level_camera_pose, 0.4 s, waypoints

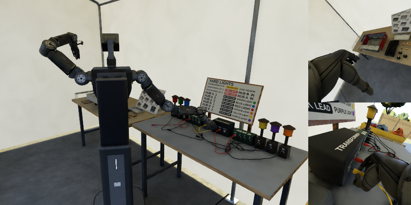R 501 710 1614, 36 90 22, 60 -4 -80, 3, tips 15 27 90, 15 47 92, 6 37 55, -9 36 49, -18 34 44. L -674 135 1856, 0 100 0, 17 0 -99, 81, tips 13 10 103, 18 -89 104, 3 -90 105, -11 -90 102, -24 -88 86. Base. Camera 1570, 0 28 96, 100 0 0
R625677654536590522560496420003t500500500i500500500m500500500r500500500l500500500 L332534714500600500517500401081t500500500i500500500m500500500r500500500l500500500 B500500500

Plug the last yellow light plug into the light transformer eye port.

R626677654536591522560496420000t501504498i500497499m500501500
